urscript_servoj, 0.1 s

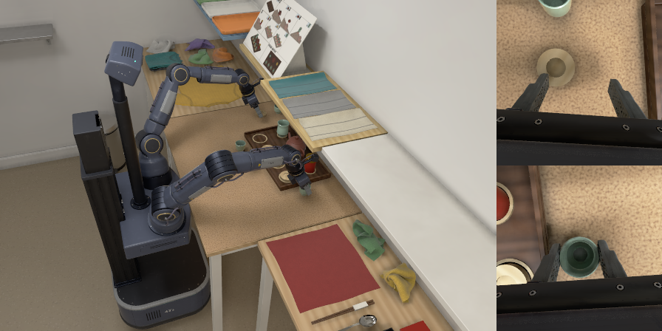R joints 12 34 19 77 -40 50 17, 638 -264 832, 44 -1 -90, 0 -100 1, 48. L joints 9 33 3 68 -17 52 -11, 647 320 853, 43 -6 -90, -13 -99 1, 80. Torso joints 314. Base. Camera -40 -1308 1993, 28 70 -65, 94 -34 3
servoj([0.2034, 0.5923, 0.3260, 1.3366, -0.6936, 0.8685, 0.3044]) # right
rq_move(144) # right
servoj([0.1541, 0.5790, 0.0590, 1.1819, -0.2957, 0.9126, -0.1938]) # left
rq_move(71) # left
set_torso([0.314])
set_base([0.000, 0.000, 0.0000])

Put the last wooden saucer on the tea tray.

servoj([0.2034, 0.5937, 0.3259, 1.3366, -0.6934, 0.8674, 0.3048]) # right
rq_move(150) # right
servoj([0.1721, 0.6245, 0.0498, 1.1054, -0.2957, 0.9265, -0.2041]) # left
rq_move(78) # left
set_base([0.000, 0.000, 0.0001])
